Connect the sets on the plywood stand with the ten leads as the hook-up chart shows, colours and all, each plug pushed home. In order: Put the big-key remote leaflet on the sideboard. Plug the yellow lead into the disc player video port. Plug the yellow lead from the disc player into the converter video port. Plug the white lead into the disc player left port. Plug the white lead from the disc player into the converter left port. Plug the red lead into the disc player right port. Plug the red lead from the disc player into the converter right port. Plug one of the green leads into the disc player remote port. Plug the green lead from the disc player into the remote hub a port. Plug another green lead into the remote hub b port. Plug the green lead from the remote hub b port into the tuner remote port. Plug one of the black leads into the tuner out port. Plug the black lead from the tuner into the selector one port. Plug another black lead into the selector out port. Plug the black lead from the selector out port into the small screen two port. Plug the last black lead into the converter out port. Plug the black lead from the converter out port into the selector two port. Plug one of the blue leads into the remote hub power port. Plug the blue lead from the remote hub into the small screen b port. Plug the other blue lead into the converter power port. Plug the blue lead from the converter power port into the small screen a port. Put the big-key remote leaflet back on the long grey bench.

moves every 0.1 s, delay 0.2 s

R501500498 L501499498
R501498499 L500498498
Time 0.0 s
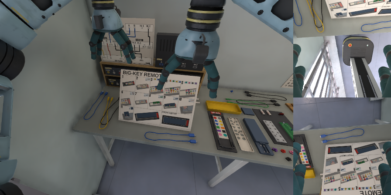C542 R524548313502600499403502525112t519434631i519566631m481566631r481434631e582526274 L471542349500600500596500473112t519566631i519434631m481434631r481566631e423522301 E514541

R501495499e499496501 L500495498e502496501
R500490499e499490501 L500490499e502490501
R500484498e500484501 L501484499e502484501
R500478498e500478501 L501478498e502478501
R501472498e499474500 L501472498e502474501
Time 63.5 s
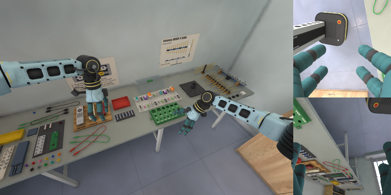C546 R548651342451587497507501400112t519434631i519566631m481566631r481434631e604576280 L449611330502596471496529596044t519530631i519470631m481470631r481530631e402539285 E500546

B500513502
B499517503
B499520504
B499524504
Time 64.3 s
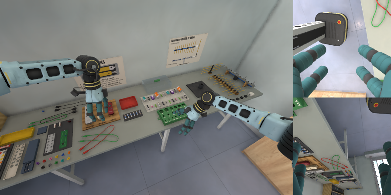C546 R547652341450587497507501400112t519434631i519566631m481566631r481434631e605576279 L449611330502596471496529596044t519530631i519470631m481470631r481530631e402539285 E500546

B498542508
B498545508
B498547508
B498550509
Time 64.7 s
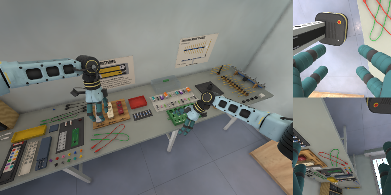C546 R547651341450587497507501400112t519434631i519566631m481566631r481434631e606576279 L449611330502596471496529596044t519530631i519470631m481470631r481530631e403539285 E500546

B498553510
B497555510
B497557511
B497560511
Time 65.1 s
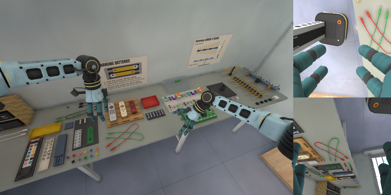C546 R547652341450587497507501400112t519434631i519566631m481566631r481434631e606576279 L449611330502596471496529596044t519530631i519470631m481470631r481530631e404539285 E500546

B498562511
B497563511
B497564512
B497566512
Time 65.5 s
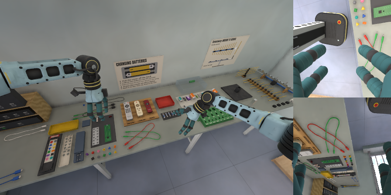C546 R547651341450587497507501400112t519434631i519566631m481566631r481434631e607576279 L449611330502596471496529596044t519530631i519470631m481470631r481530631e404539286 E500546

B497567513
B497568513
B497568513
B497568512
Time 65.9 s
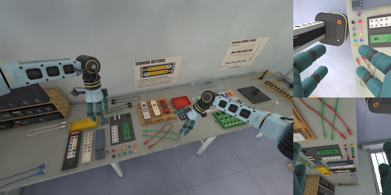C546 R547651341450587497507501400112t519434631i519566631m481566631r481434631e603576279 L449611330502596471496529596044t519530631i519470631m481470631r481530631e401539285 E500546

B496568512
B496569512
B497569513
B497568513
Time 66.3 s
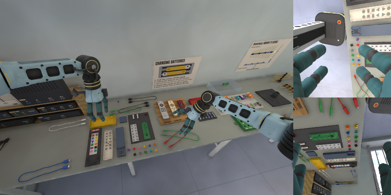C546 R547651341450587497507501400112t519434631i519566631m481566631r481434631e608576279 L449611330502596471496529596044t519530631i519470631m481470631r481530631e405539285 E500546

B497566512
B497566512
B497565512
B497563512
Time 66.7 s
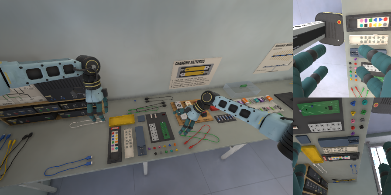C546 R547651341450587497507501400112t519434631i519566631m481566631r481434631e604576279 L449611330502596471496529596044t519530631i519470631m481470631r481530631e401539285 E500546

B497561511
B497560511
B497558511
B498555510
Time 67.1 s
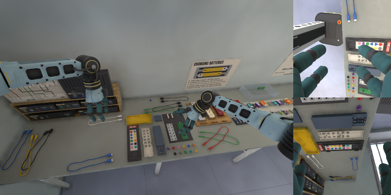C546 R547651341451587497507501400112t519434631i519566631m481566631r481434631e608576279 L449611330502596471496529596044t519530631i519470631m481470631r481530631e405539285 E500546

B498553509
B498550509
B498547509
B498545508
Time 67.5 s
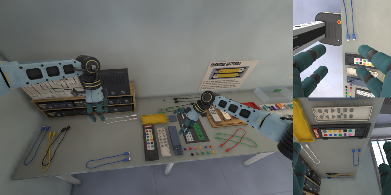C546 R547651341451587497507501400112t519434631i519566631m481566631r481434631e604576279 L449611330502596471496529596044t519530631i519470631m481470631r481530631e401539285 E500546

B498542508
B498538507
B499535506
B499532506
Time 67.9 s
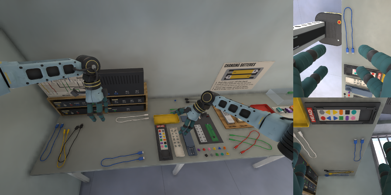C546 R547651341451587497507501400112t519434631i519566631m481566631r481434631e606576279 L449611330502596471496529596044t519530631i519470631m481470631r481530631e404539285 E500546

B499528506
B499524505
B499521503
B499517503
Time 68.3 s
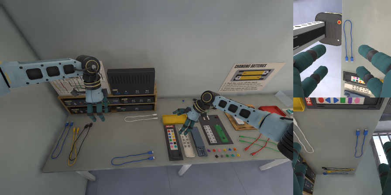C546 R548651341451587497507501400112t519434631i519566631m481566631r481434631e604576279 L449611330502596471496529596044t519530631i519470631m481470631r481530631e402539285 E500546

B499513502
B500509502
B500505501
hold
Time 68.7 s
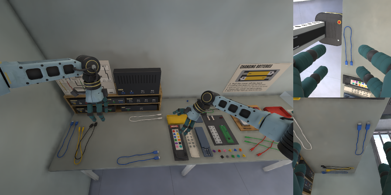C546 R548651341451587497507501400112t519434631i519566631m481566631r481434631e604576279 L449611330502596471496529596044t519530631i519470631m481470631r481530631e402539285 E500546

hold
hold
hold
hold
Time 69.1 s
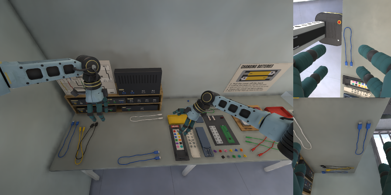C546 R547651341450587497507501400112t519434631i519566631m481566631r481434631e604576279 L449611330502596471496529596044t519530631i519470631m481470631r481530631e401539285 E500546

hold
E506501
E527503
E557506
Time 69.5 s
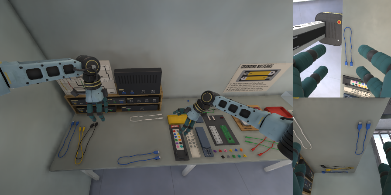C546 R547651341450587497507501400112t519434631i519566631m481566631r481434631e604576279 L449611330502596471496529596044t519530631i519470631m481470631r481530631e401539285 E500546

E582509
E589510
E573508
E544505
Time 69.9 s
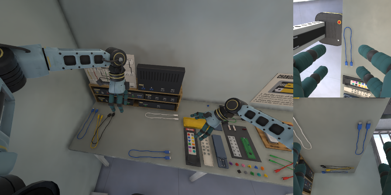C548 R578651323452587512478501402112t519434631i519566631m481566631r481434631e614575247 L481610341493596471524529593044t519530631i519470631m481470631r481530631e422538312 E517548

hold
hold
hold
hold
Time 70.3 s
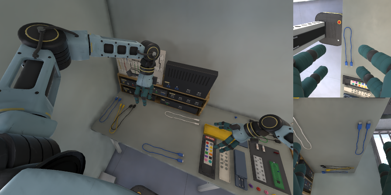C549 R592650310454587519463501407112t519434631i519566631m481566631r481434631e616575230 L498610343489596473538529588044t519530631i519470631m481470631r481530631e436538323 E526549

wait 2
L500500498
L504503495498500497500
L512507487495500491500
L524513477491500482500
L537515467488498472500
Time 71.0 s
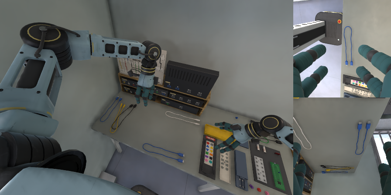C549 R592650310454587519463501407112t519434631i519566631m481566631r481434631e616575230 L499610342490595472538530587044t519530631i519470631m481470631r481530631e436538323 E526549

L548514459484495463500
L557506457482489455500e476534497
L561494461481482450500e470537493
L559481473481472447500e464540488
